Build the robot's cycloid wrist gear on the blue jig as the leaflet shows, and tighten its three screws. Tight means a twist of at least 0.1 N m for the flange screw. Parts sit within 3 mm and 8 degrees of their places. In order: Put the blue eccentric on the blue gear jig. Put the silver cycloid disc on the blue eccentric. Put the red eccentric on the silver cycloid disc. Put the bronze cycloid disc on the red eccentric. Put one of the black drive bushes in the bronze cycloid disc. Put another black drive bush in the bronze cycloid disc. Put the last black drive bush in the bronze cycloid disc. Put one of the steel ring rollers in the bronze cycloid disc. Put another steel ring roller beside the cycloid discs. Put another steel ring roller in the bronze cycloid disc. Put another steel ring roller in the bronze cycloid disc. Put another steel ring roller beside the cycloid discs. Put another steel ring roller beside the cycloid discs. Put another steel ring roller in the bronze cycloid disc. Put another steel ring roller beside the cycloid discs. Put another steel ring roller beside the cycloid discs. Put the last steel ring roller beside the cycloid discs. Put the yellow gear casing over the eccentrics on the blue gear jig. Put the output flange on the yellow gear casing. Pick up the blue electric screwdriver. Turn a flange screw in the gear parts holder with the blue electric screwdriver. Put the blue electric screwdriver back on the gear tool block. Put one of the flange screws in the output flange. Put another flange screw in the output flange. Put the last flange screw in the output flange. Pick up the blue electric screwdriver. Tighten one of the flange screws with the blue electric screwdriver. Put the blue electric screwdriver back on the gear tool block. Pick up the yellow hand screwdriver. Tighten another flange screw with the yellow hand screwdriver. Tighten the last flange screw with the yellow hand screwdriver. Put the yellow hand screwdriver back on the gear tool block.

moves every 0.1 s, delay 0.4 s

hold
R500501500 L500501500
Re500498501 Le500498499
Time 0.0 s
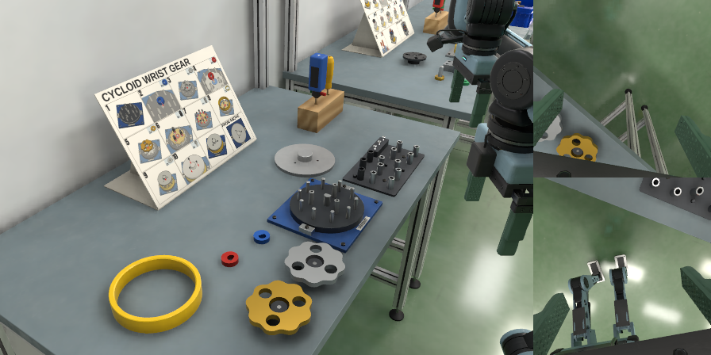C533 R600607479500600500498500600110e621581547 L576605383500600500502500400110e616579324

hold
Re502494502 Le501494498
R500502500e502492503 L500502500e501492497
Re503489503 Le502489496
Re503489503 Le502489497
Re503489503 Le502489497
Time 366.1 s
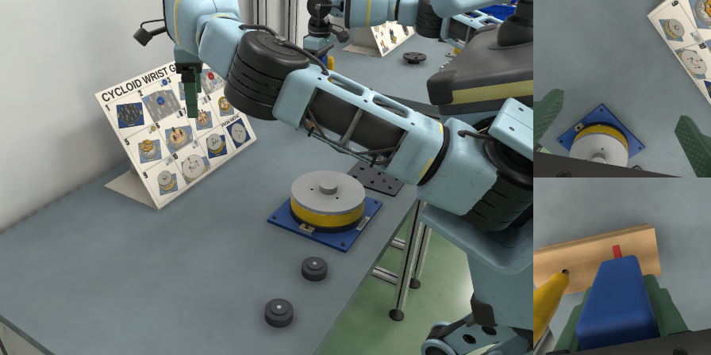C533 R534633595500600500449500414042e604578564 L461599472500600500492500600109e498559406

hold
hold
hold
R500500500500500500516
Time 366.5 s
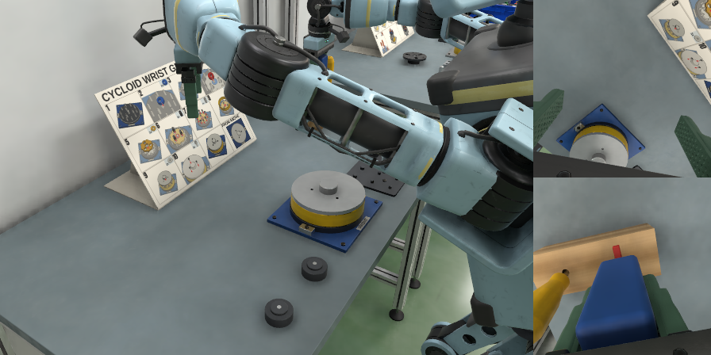C533 R534633595500600500449500414042e605578564 L461599472501600500492500600109e498559406

R501500500
hold
hold
hold
hold
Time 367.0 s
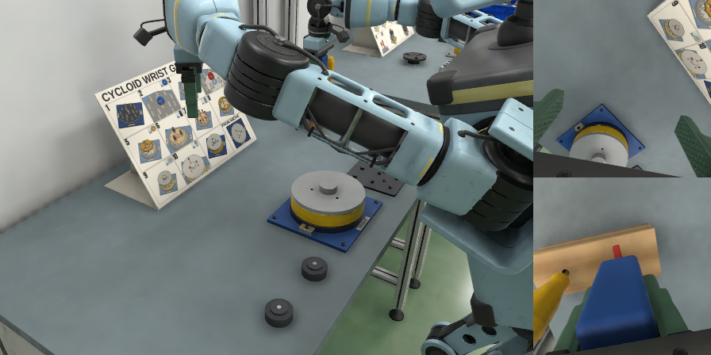C533 R534633595500600500449500414052e605578564 L461599472500600500492500600109e498559406

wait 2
R500499500
R500490500
R500479500
R500467501
R501459500500499500500
R505459495500496500500
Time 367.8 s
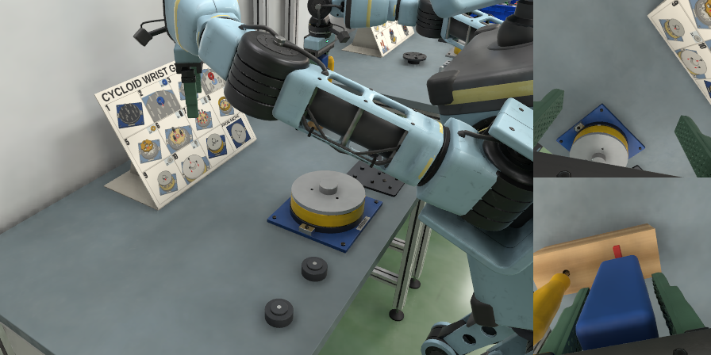C533 R534633595500600500449500414058e605577564 L461599472500600500492500600109e498559406

R510466489500493500500
R516480483500489500500
R521493478500485500500
R523501475499482500500
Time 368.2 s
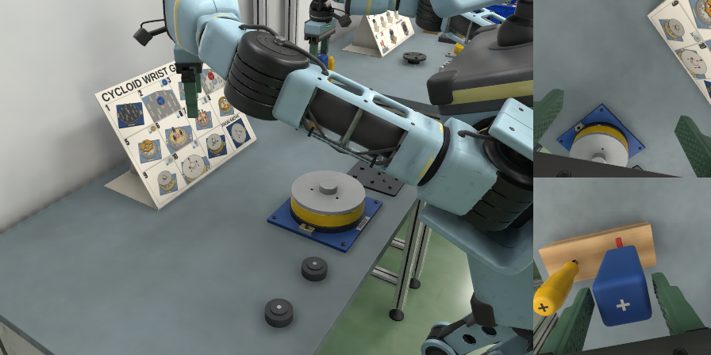C533 R534618595500600500450500414058e605570563 L461599472500600500492500600109e498559406

R523504475499482499500
R519509477499482499500
R515515479499482500500
R513519480500482500500
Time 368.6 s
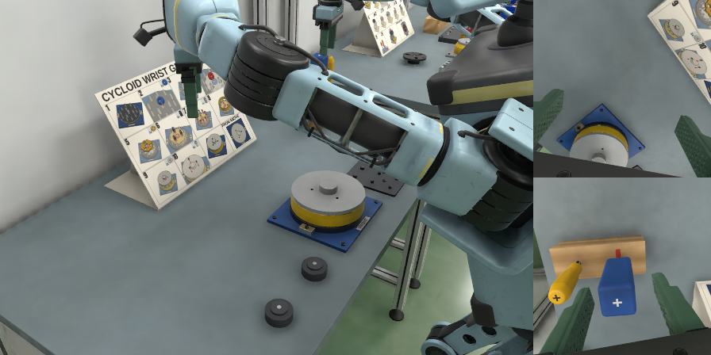C533 R542611587499600501467500406058e617568567 L461599472501600500492500600109e498559406

R513519481500482500500e516504503
R513519482499482500500
R512520482499482500500
R512524482499482499500
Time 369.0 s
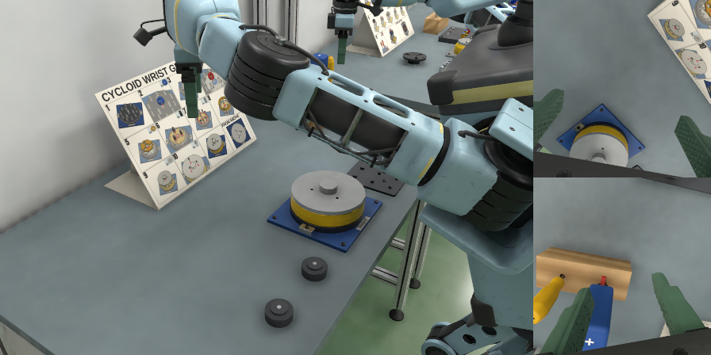C533 R550615577500600500493500400058e627572570 L461599472501600500492500600109e498559406

R511519482500482500500
R512518481500483500500
R513519481500483500500
R512520482500482500500
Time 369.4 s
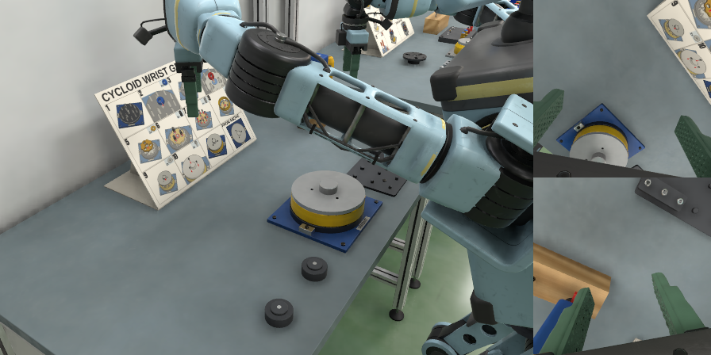C533 R556624569500600500521500402058e633574571 L461599472501600500492500600109e498558406

R511520482500482500500
R512520481499482500500
R512520481499482500500
R512520481500483500500
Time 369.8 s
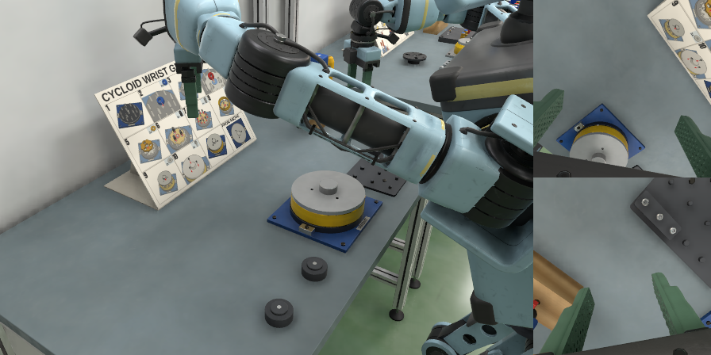C533 R561632561500600500546500411058e638578572 L461599472500600500492500600109e498558406

R512520482500483500500
R513525482500484500500
R512530483500486500500e504508501
R509528487499491500500
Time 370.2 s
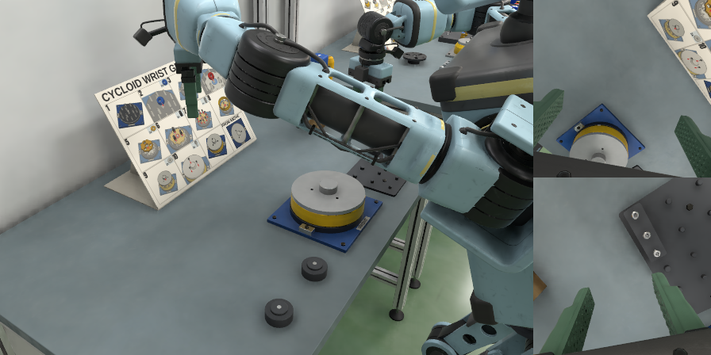C533 R566641553500600500568500427058e641582572 L461599472500600500492500600109e498558406

R506522491499495500500
R503511496
hold
R500501500
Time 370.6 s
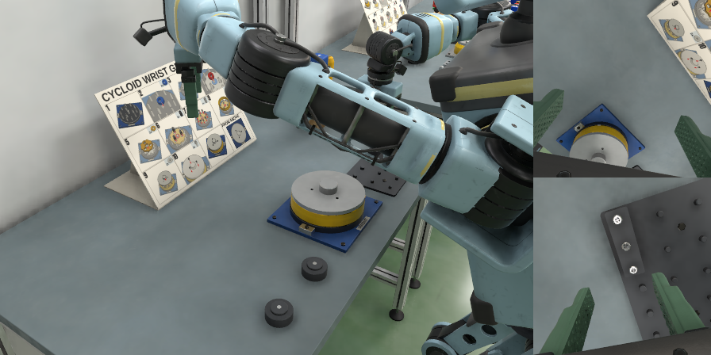C533 R571653546500600500583500444058e642585572 L461599472501600500492500600109e498559406

hold
R500500500
hold
R500501500500500500462
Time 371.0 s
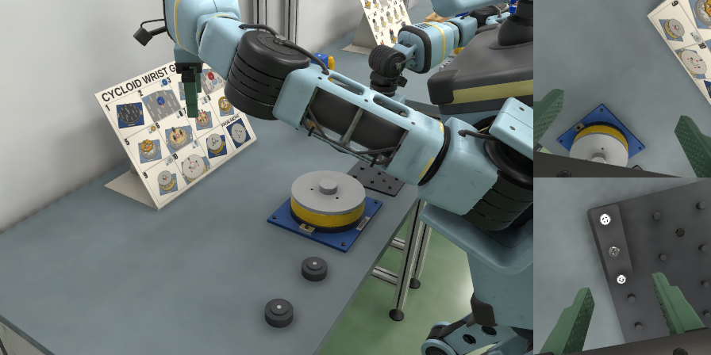C533 R572657544500600499584500446058e643586572 L461599472500600500492500600109e498558406

R500504500
R499507500
R499509499
R499511499
R499512499
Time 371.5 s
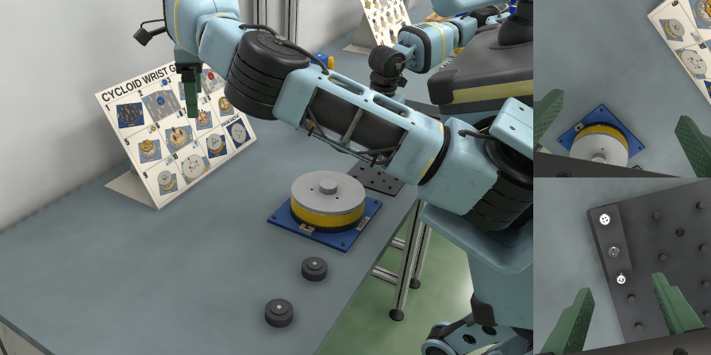C533 R572657544500600499584500446044e643587572 L461599472500600500492500600109e498558406

R500510500
R500508500
R500505500
hold
